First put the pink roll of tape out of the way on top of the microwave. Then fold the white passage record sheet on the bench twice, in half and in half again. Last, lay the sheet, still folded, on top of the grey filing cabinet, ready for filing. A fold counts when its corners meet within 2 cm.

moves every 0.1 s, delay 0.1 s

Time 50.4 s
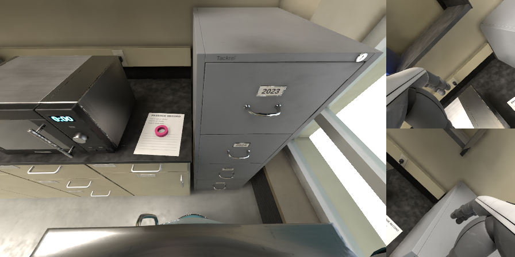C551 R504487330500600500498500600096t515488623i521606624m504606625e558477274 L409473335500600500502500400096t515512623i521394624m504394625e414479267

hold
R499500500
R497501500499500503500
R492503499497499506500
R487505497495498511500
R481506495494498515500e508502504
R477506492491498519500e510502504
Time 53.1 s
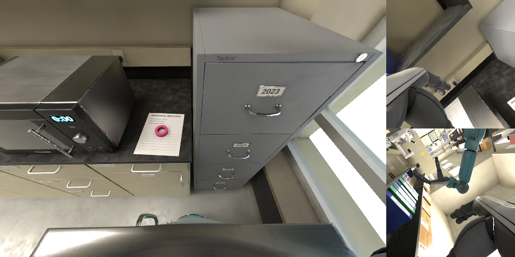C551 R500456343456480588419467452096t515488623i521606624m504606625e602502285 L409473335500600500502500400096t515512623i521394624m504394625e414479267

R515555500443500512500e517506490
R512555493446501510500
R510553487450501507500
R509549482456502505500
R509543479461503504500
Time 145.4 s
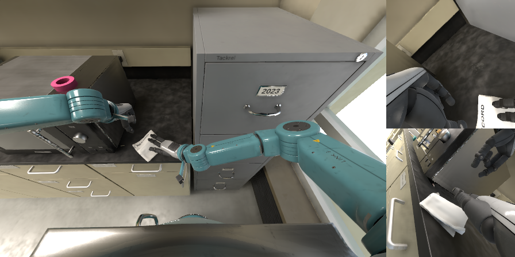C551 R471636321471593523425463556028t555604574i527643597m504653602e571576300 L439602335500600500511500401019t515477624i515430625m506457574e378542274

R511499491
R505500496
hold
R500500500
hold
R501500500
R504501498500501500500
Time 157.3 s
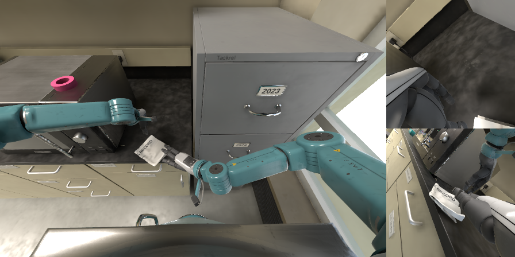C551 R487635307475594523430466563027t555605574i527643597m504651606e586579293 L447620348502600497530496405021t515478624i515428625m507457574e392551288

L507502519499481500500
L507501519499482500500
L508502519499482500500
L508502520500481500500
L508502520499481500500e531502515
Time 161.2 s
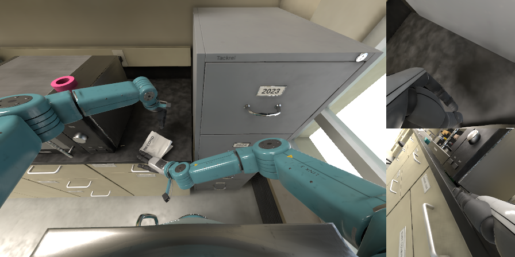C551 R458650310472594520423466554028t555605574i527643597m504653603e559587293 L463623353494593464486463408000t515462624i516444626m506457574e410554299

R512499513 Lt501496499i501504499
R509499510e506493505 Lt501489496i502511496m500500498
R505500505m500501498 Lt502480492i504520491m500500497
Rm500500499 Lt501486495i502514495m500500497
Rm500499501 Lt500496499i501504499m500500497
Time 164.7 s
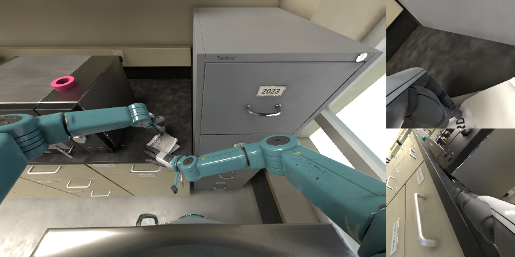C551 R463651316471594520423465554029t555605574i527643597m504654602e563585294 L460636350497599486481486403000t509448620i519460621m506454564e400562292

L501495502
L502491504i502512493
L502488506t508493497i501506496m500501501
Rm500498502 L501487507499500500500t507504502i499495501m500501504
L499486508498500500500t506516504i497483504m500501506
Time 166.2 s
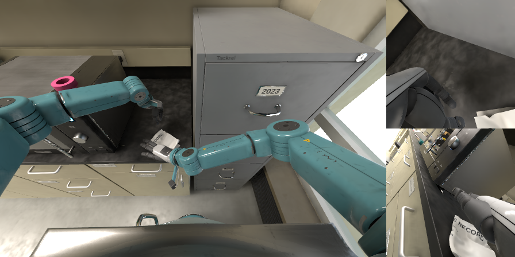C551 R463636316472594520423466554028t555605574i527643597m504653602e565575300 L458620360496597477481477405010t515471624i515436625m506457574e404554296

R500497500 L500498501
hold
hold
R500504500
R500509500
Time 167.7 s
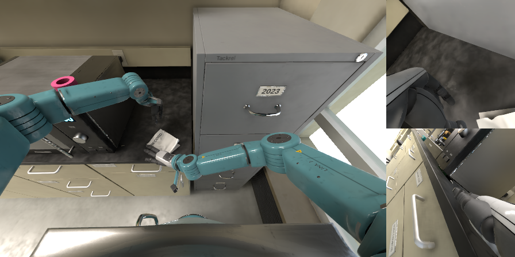C551 R464650317472594519423466554028t555605574i527643597m504653602e563584295 L458619361496597476481476405018t515477624i515430625m506457574e405553297

R497500496 L500500500500501501500
R494500493 L500500499501503502500
R491500488 L501499497502507504500
R488500485 L503498496503510506500
R487499483 L504498494504512507500
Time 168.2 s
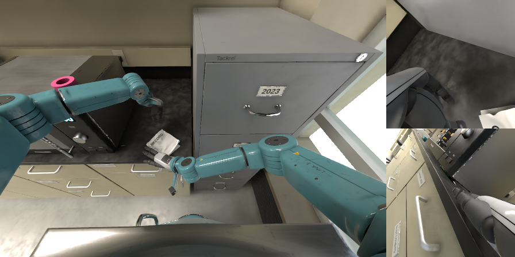C551 R461650314472594519423466554028t555605574i527643597m504653602e562585294 L458619360492597478477476406018t515477624i515430625m506457574e405553297

R488499484 L504498493504514508500e499491501
R490500486 L503498493504516509500e501493502
R492500490 L504498493504516510500e499494500
R496500495 L504498493505516509500
R499500498 L504498493505516509500
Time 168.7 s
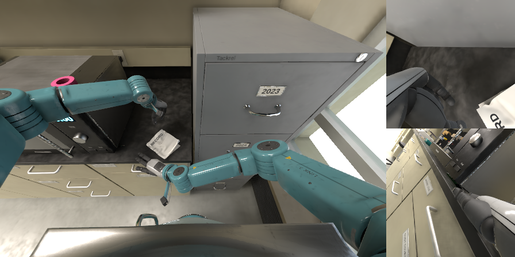C551 R455650306472594520423466554028t555605574i527643597m504653602e556588292 L459617357470595492454478414018t515477624i515430625m506457574e405549297

R500495500 L504498492504516509500
R500489500 L504499492504515510500
R500480500e501486510 L503499492505515509500
R501471500 L503499492505516509500
R504467499 L502498492504516509500
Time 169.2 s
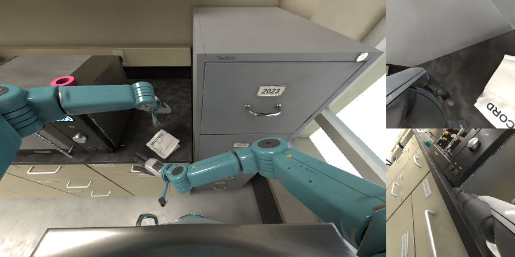C551 R455645306472594520423466554028t555605574i527643597m504653602e557586294 L460616354456589509437476426018t515477624i515430625m506457574e405548297

R510468498 L502499492504516509500
R524478494501500502500e525491506 L502499492505515509500
R538489491503500504500e541499498 L502500491505515510500
R548497489504500505500e552505490 L502500490504516510500
R553502488504500505500e557507483 L501499490504516509500
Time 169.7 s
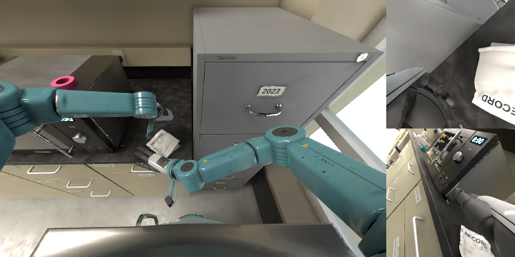C551 R465632303469593522424462553028t555605574i527643597m504653602e568580297 L461615350447579531422470445018t515477624i515430625m506457574e404546297

R554505490503499505500e560505477 L500499491504515509500
R554506494503498506500e561500471 L500500491505515509500i500499500
R555507499504498506500e560496466 L501500491505516510500
R554509502504497506500e556494461 L500500490505515510500t501501500
R547508503504496506500e546494461 L499501490505515510500i500499500
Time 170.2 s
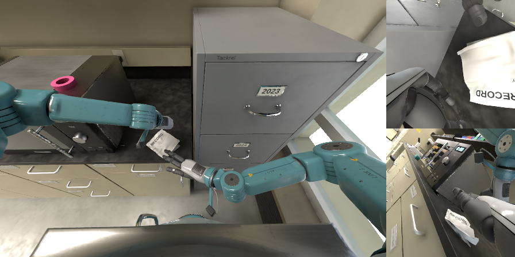C551 R493633300459587527428451549028t555605574i527643597m504653602e599581285 L461614346447566553415459466019t515477624i515429625m506457574e402544296

R539508503503497505500e535495465 L499501491505515510500t500502501i500499500
R527506503502498503500 L498501491505515510500
R517504502501499502500 L498501490505515510500t500502500i500499500e498494499
R508502501 L498501490505515510500
L498500490505515510500i500498500
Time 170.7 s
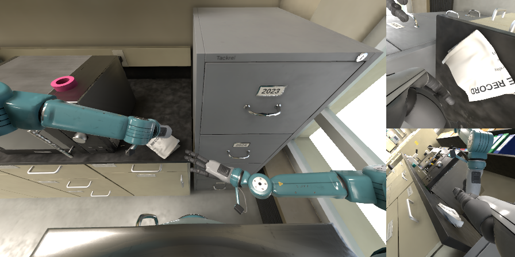C551 R511636302451582530430443542028t555605574i527643597m504653602e616579268 L461614341455549574418445487022t515479625i515428625m506457574e401541295

L497501490505515510500
L497501490505515510500t500501500
L497501490505515510500e491505494
L497501490505515510500t500502500i500499500e487509491
L497502490505515510500e486511490
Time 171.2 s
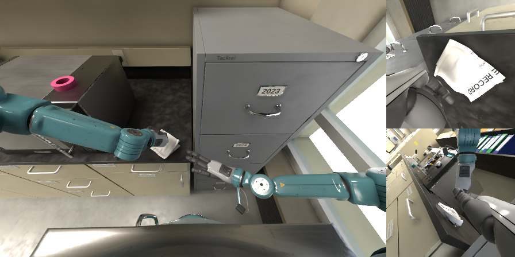C551 R511636302451582530430443543028t555605574i527643597m504653602e616578268 L460614336470535589428431503023t515480624i515426625m506457574e396543293

L496502490505515510500i500499500e488509490
L496502489505515510500e485511487
L496501490505515509500t500501500i500499500e484511485
L496502489505515509500e485509485
L496502490505515510500t500502500i500498500e485510484
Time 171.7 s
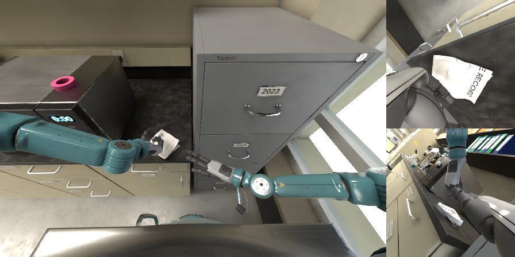C551 R511636302451582530430443543028t555605574i527643597m504653602e616579268 L459614332489524597442420513025t515481624i515425625m506457574e390547287

L496502489505516510500e484511481
L495502489505515510500e483508481
L494502486506515509500e484506480
L493503481507516509500e483506476
L492504477507516509500e482507472
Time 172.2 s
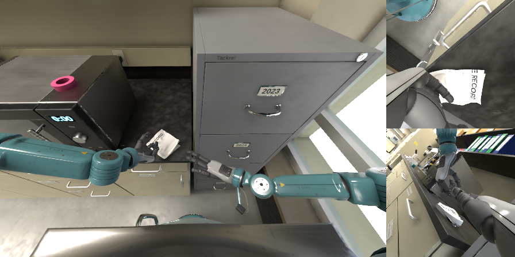C551 R511636302451582530430443543028t555605574i527643597m504653602e616579268 L457615326513514598462409518028t515483624i515423625m506457574e382551278

L491504475507515508500e482507468
L491505474507515508500e482506466
L491506474507515508500e484504465
L491506473507516508500e485502462
L491506473507516509500e486499463
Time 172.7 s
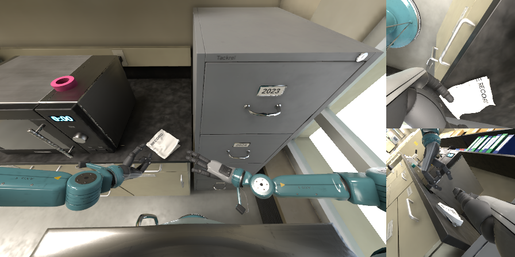C551 R511636302451582530430443543028t555605574i527643597m504653602e616579268 L454617311542506591483402514028t515483624i515423625m506457574e371555257

L490507474507515509500e489497466
L491508477507515508500t500501500i500499500
L491516481505513507500
L491525485504510505500t500502500i500498500
L493532493502506503500
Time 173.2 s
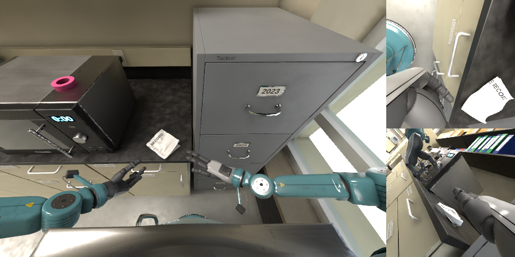C551 R511636302451582530430443543028t555605574i527643597m504653602e616579268 L450622299562504578500400505029t515484624i515423625m506457574e368553246

L495533500501502501500t500502500
L497526503
L498516502
L499507501
L500502501
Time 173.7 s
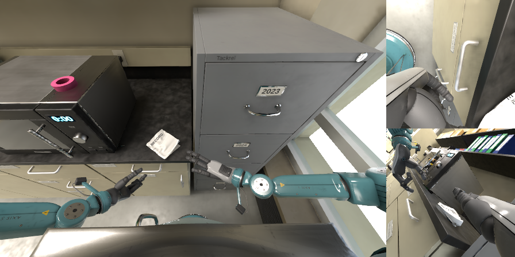C551 R511636302451582530430443543028t555605574i527643597m504653602e616579268 L448636298566503575502400502031t515486624i515421625m506457574e370560248

hold
hold
R497499501499500499500
R494498504498501497500
R489496507496502494500
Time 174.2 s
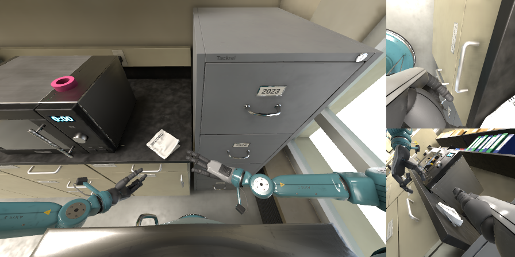C551 R510636302452583529430444543028t555605574i527643597m504653602e615578271 L448636298566503575502400503032t515486624i515421625m506457574e370560249

R484495510494504491500
R479494514492505488500
R477494515490505486500
R477495514489505485500
R479498513490505485500
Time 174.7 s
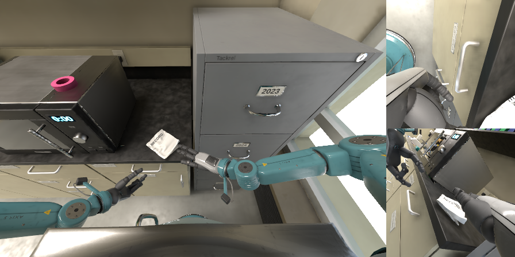C551 R502634308468592522425461554028t555605574i527643597m504653602e604571288 L448636298566503575502400503032t515486624i515421625m506457574e370560249

R481505512493504489500e461482528
R484512511496503493500
R490518508
R495520504
R498520501
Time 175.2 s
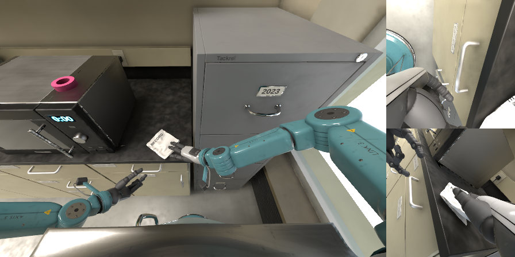C551 R494638313486598513424481562028t555605574i527643597m504653602e586565300 L448636298566503575502400503032t515486624i515421625m506457574e370560249

R499518500
R500516500499500500500
R500512500
R500507500
R500503499
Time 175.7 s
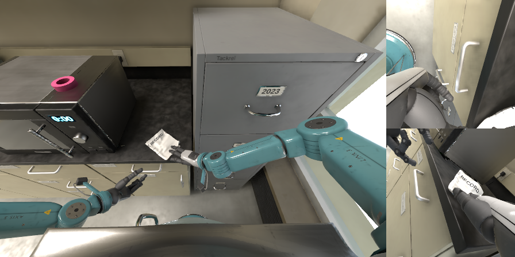C551 R493647314486598512423481562029t555605574i527643597m504654601e584571298 L448636298566503575502400503032t515486624i515421625m506457574e370560249

R498501496500500500500
R495501492e494502502
R491501487m500498503
R488501484
R487500483m500497504
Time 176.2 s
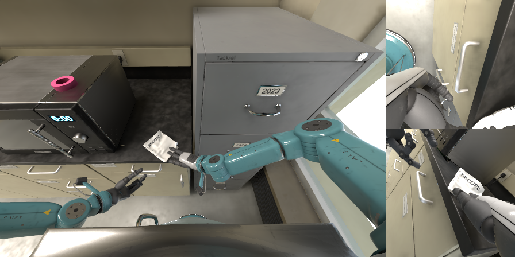C551 R491647310485598512424480562029t555605574i527643597m504655600e582574298 L448636298566503575502400503032t515486624i515421625m506457574e370560249

R487501483
R490501486
R493501490m501496504
R496501494
R499500498
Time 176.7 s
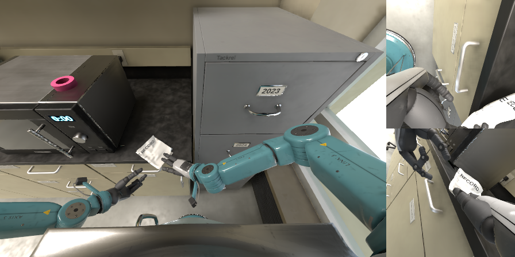C551 R485647303485598513424480562029t555605574i527643597m504654601e578577297 L448636298566503575502400503032t515486624i515421625m506457574e370560249

R500496500
R500490501e499490506
R500480501m501498503e500484508
R501472500m500501500e503481508
R506470500501499502500m500502498e511483505
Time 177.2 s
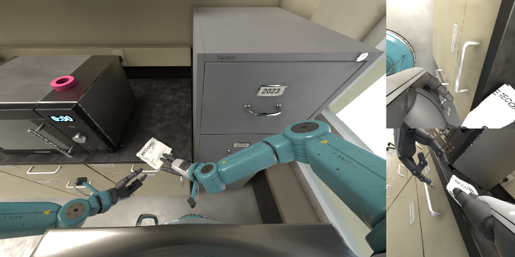C551 R485641302485598512424481562028t555605574i527643597m505651605e578572300 L448636298566503575502400503032t515486624i515421625m506457574e370560249

R514476500503499504500e522488499
R524487500506497508500e538499487
R532498499508495512500m500499500e551509473
R537505497509494515500m500503496e558514460
R538507497510494515500e556515451
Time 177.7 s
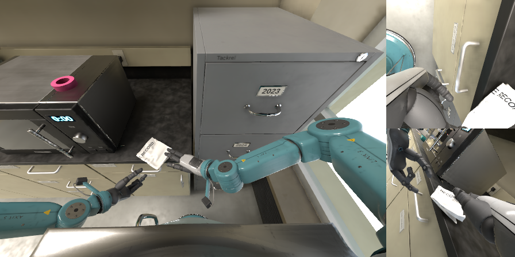C551 R494633303474595519424468556027t555605574i527643597m505650607e593571295 L448636298566503575502400503032t515486624i515421625m506457574e370560249

R535508498509495513500e546514450
R530508497508496510500e535512455
R522507498505497507500
R514505499503498504500
R506503500
